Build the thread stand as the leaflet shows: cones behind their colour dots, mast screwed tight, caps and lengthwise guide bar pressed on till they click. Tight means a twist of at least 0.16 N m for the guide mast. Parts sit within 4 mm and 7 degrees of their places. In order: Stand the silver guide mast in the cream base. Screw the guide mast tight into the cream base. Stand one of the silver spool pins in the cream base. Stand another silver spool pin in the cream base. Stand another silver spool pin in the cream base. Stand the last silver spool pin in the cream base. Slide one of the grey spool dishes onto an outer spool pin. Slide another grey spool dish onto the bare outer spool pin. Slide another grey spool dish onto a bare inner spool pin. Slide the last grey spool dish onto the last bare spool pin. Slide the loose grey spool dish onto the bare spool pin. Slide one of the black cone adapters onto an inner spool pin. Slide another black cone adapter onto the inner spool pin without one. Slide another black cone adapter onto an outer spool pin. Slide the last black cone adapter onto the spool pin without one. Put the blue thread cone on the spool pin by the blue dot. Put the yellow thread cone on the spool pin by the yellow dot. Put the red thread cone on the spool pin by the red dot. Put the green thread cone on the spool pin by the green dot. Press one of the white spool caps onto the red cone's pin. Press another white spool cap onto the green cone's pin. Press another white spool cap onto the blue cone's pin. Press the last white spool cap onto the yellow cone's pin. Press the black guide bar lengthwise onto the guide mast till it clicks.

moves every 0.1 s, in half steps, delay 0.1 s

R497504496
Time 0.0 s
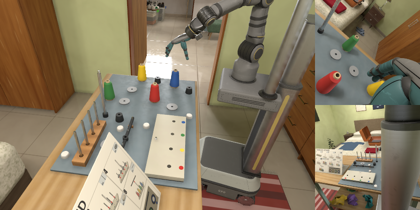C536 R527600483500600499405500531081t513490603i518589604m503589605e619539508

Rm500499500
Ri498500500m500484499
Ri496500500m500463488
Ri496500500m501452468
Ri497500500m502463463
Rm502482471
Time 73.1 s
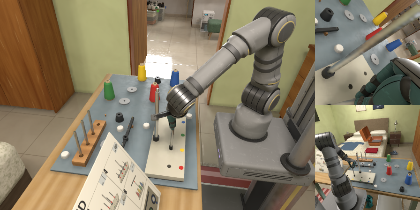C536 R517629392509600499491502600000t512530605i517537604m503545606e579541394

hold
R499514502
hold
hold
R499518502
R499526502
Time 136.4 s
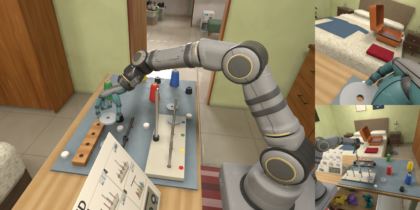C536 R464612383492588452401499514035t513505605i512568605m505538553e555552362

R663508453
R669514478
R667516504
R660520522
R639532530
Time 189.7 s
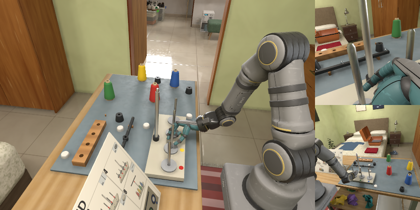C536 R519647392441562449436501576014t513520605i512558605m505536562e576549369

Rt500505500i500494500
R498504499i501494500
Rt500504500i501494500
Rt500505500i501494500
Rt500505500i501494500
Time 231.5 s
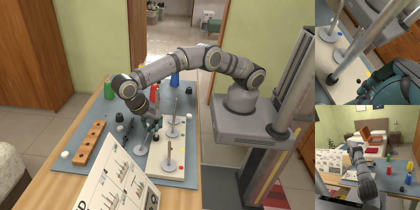C536 R497630390485599508598514515007t513527604i518546606m503548605e545575420

hold
R502494501
R504486500
R507474499
R510464498500502500500
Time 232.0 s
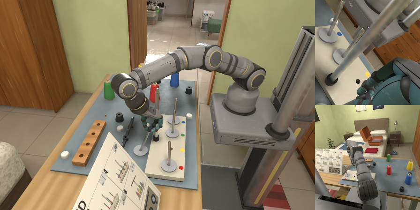C536 R497629390485599507598514515007t513527604i518546606m503548605e545574420

R507462499500516504500
R504464500498530508500
R501468503498546513500
R496468505499554515500
R492470507499560515500
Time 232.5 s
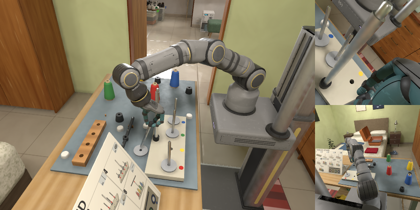C536 R498622389483598509598517502007t513527604i518545606m503548605e547570422

R487472509500564513500
R483476512502564510500
R480478513501564507500
R479482516501564507500
R476484517502564505500
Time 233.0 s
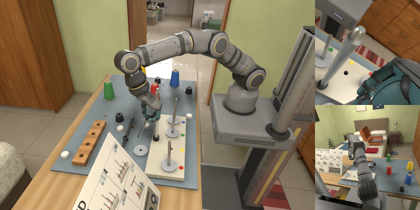C536 R495617391480596518589526462007t513527604i518545606m503548605e549564426

R475488519501564503500t500507498m500499500
R472490520501562503500
R471494528500564500500
R468498538498564499500
R465500559495566496500
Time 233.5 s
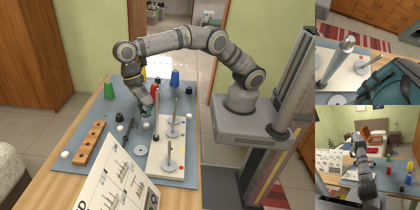C536 R490614394487596526564528429007t512527604i518545606m503549605e549563429

R462502582493566492500e491496536
R461502603490564488500
R460502614489564486500
R464502616487564485500
R466508610487564485500
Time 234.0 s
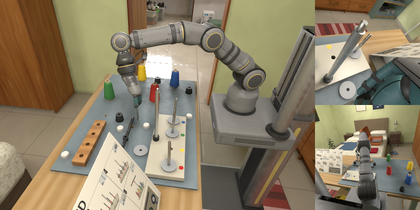C536 R484613410505597524528522407007t512527604i518545606m503549605e548563436

R473510600487564485500
R479504590489562486500
R486498584490562484500
R489492582489564481500
R491490578488562479500
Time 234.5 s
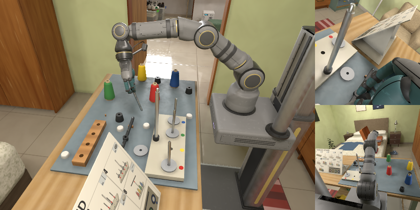C536 R479612428522597510487513402007t512527604i518545606m503549605e547564447

R493486574486562478500
R491486569483562476500
R489486564482562478500
R484492555479562479500
R480498546477560482500t502506498m500498499
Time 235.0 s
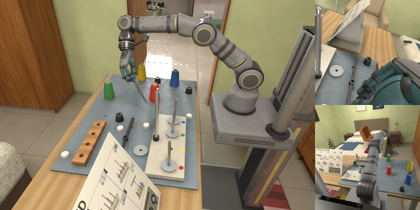C536 R477607442537592488449509414007t512528604i518545606m503549605e548564455

R472506535477560484500
R465514527476560486500
R456526521475562488500
R452538517474562490500
R447550512473560491500
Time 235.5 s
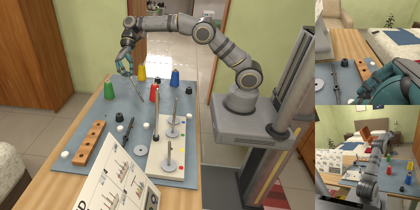C536 R472606448536584459419505441007t513528604i518545606m503548605e549564460

R443558508472560493500t501508498i500495498m500498499
R436570504471560495500i500494497m500497499
R431578500472560498500t501509497
R429584494474556498500t501510497i499494498m501496499
R432584489475552501500e481526498
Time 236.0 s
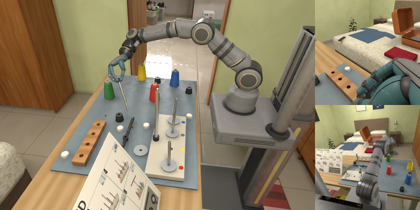C536 R459615448517572432403502477006t513528604i518544605m503548605e548566462

R438580485477546502500
R443574484481540502500
R456562485486530502500
R466550488490522502500
R479534492495514502500
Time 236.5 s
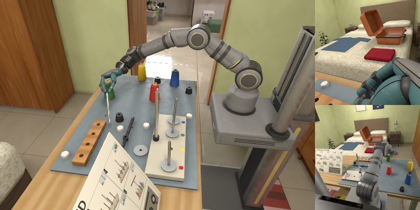C536 R447627445495561421400501507006t513528604i518545605m504549605e544572462

Rt500506499i500497499m500497499
R496516498499504502500
hold
hold
hold
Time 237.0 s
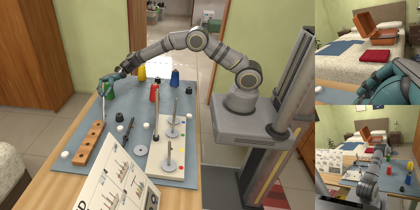C536 R444630444489559420401500514006t513528604i518545605m504549605e544573462

hold
hold
R500512500
R501516498
R501518498
hold
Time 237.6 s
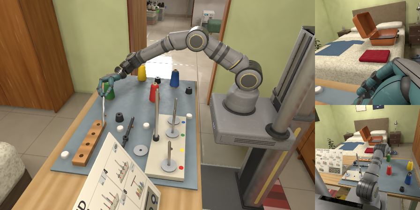C536 R444631444489559420401500514006t513528604i518545605m504549605e544573462

hold
hold
hold
R499510502500508500500
R497510505498516499500
R498518504498520499500
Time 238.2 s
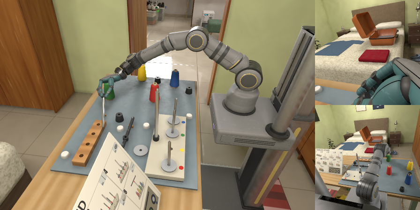C536 R444631444487558420401500515006t513528604i518545605m504549605e544573462

R500526500498518499500
R501534503500512500500
R502536510
R504542520
R505548527
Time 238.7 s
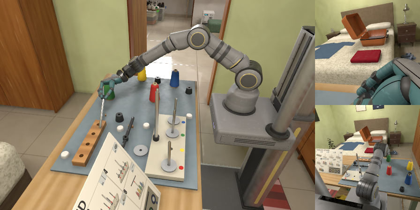C536 R443634445480558421403500525006t513528604i518545605m504549606e545571462

R504556529
R503560530
R504564529
R504568524
R503568521t500506498m500495498
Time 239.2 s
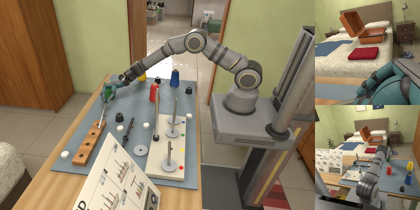C536 R444643450480558421403500525006t513528604i518545605m504549606e543577465

R503570517
R503570512
R501566507
R502560501
R502552496
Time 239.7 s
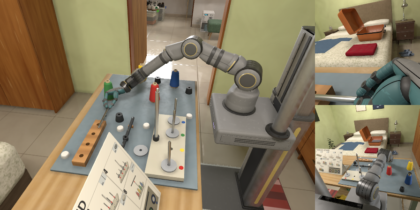C536 R444655453480558421403500525005t513529604i518543605m503549606e541584468

R501542494500502500500i500500499m501494497
R501534494t500507498i500499500m501493497
hold
R501518498
R500516500t499503499i500497499m499498499
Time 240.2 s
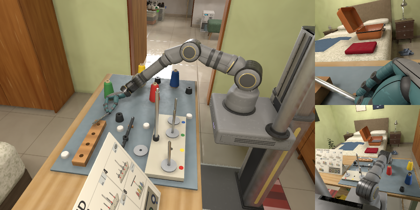C536 R445660452479558421403500525001t514531603i518543605m504547605e540588469

hold
Rt499505499i499496499m500497499
Ri499497499
Rm500497499
R500514500t500501499i500499499m500499499
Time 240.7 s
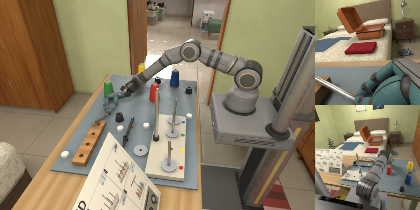C536 R445660452479558421403500525000t514531604i517541605m504547605e540588469

Rt500499500i501501500m499501500
R500512500t500498500i501502500m500502500
Rt500498500i501503500m500502500
Rt499497500i500503500m500503500
R500510500t499493500i500508500m500507500
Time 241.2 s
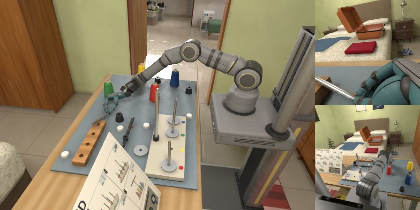C536 R445660452479558421403500525004t515529604i518543604m503549605e540588469

Rt498487501i500514501m500509500
R500508500i500513501
R501502503t499495501
R503494508t500501500
R503476512i500502500
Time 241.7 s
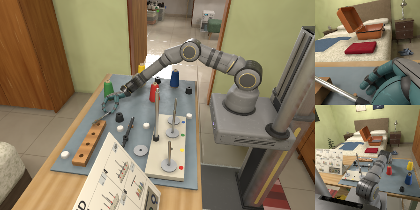C536 R445659452479558421403500525027t513518605i518557605m503558605e540588469

R506460516
R505442518
R506428516
R503424512
R503428508
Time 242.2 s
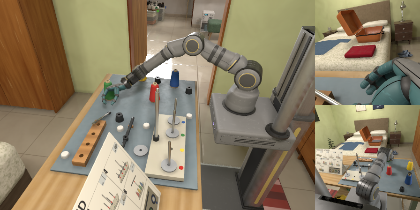C536 R445647455479558421403500526026t513520604i518559605m503558605e542581469

R502444505e511462486
R501462503
hold
hold
hold
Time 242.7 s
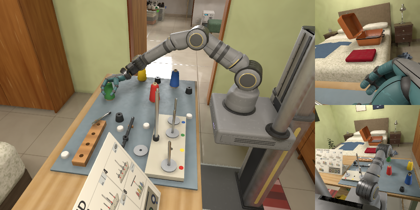C536 R445636456479558421403500526026t513520604i518559605m503558605e545573467

R500510500
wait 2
R503494504
R503476508503498499500
R506462514512498497500
R507458521528498493500
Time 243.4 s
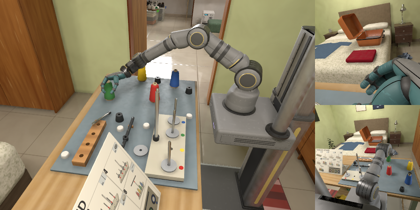C536 R446633457480559422403500525026t513520604i518559605m503558605e546572466

R512458535544496488500
R516458545556496485500
R518460555563496484500
R520466563568496484500
R520474568570496485500
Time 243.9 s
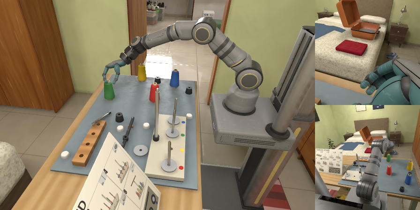C536 R449624465487582444403500523026t513520604i518559605m503558605e549564460

R523482571571496486500
R523486571571496486500
R523490571571496486500
R524492570569494487500
R522496569567494486500
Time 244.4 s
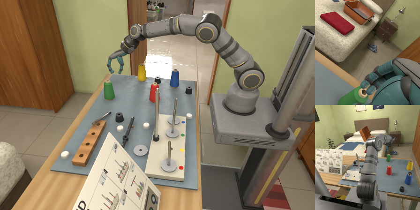C536 R453619480497599487402500520026t513520604i518559605m503558605e551560452

R519498561559496489500
R517500553552496490500
R512504539539498492500
R510506529529498494500
hold
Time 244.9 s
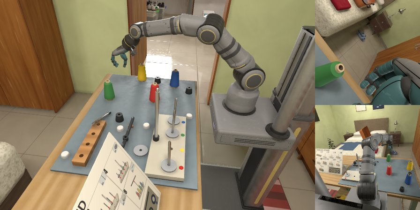C536 R457617492504597523401500517026t513520604i518559605m503558605e551559446

hold
hold
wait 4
R501514503
hold
hold
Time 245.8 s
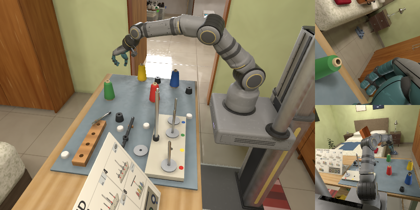C536 R458617493505596529401500516026t513520604i518559605m503558605e551559444

hold
hold
B500503500
B500510500
B500521500
B500533500
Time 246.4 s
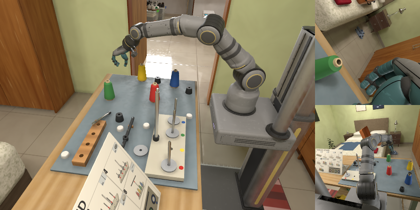C536 R458617492505596528401500517026t513520604i518559605m503558605e551559443

B499544501
B499552501
B499558500
B500563500
B500566501
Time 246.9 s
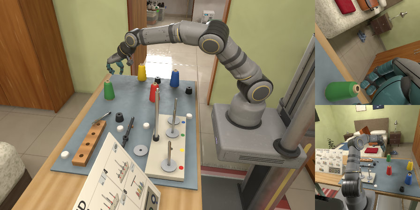C536 R455617468505596528401500516026t513520604i518559605m503558605e548559419

B499567501
B499566500
B499562500
B500557501
B500549501
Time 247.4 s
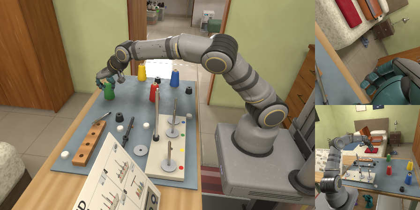C536 R451617432505596529401500516026t513520604i518559605m503558605e544559384

B500540500
B499529500
B499518500
hold
R501502503500500500500
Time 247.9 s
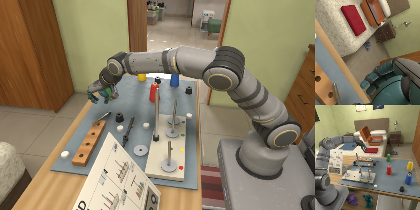C536 R449618413505596529401500516026t513520604i518559605m503558605e542559365

hold
hold
hold
hold
R499502502
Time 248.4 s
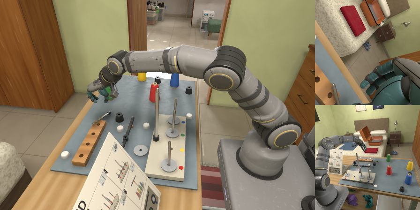C536 R449617413505596529401500516026t513520604i518559605m503558605e542559364

R500504500
R500512500502500496500
R498530499506500492500e491510500
R496548498511498486500e483518503
R495564497519498480500e478526505
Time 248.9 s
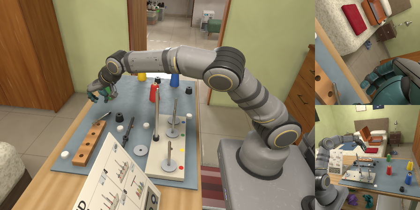C536 R449617413507595530401502516026t513520604i518559605m503558605e542559364

R492576498525498476500e471536506
R488584503532500476500e465546508
R484586506536500477500e462552510
R478584509539500483500e463556511
R471580510541498489500e464560514
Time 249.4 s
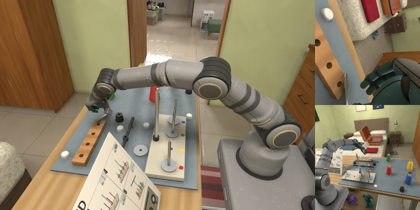C536 R447630413521586547403515517026t513520604i518559605m503558605e536566366

R463572511542498496500e466564515
R460562509541496502500e469562514
R457552510538496509500e473560514
R458544508531496513500e481554511
R461536508526496515500e483550512
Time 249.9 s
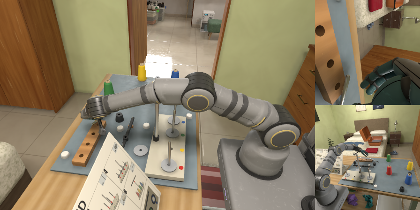C536 R440640416522570568403511520026t513520604i518559605m503558605e530578368

R467528504522496515500e488538510
R474522503516496512500e495528506
R483516503511496510500e496516505
hold
hold
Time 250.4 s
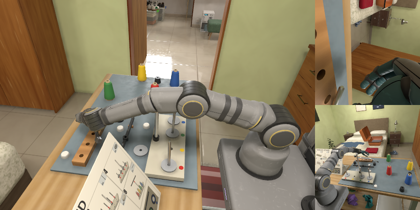C536 R434643417515562577402501518026t513520604i518559605m503558605e527586370

hold
hold
R502522505
R502534510
R504546515
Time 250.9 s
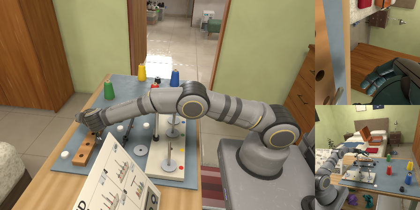C536 R434644417514562577402500518026t513520604i518559605m503558605e527586370

R504552520
R504554524
R505552527
R503546526
R503538521
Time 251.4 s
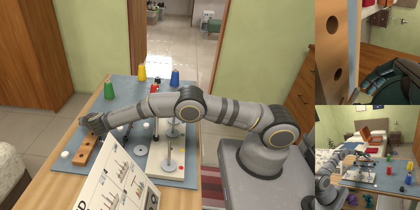C536 R435651421514562577402500518026t513520604i518559605m503558605e526591372

R504528515
hold
hold
hold
hold
Rt500502500i500497500m500497500
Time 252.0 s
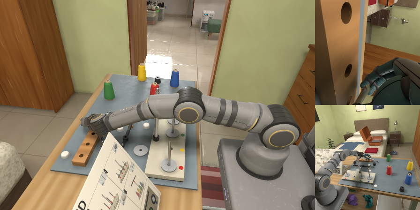C536 R435654424514562577402500518026t513520604i518559605m503558605e526593373

Rt500505500i500495500m500495500
Rm500495500
Rt500504500i500495500m500495500
Rt500504500i500495500m500495500
Ri500495500m500495500
Rt499504500i500495500m500495500
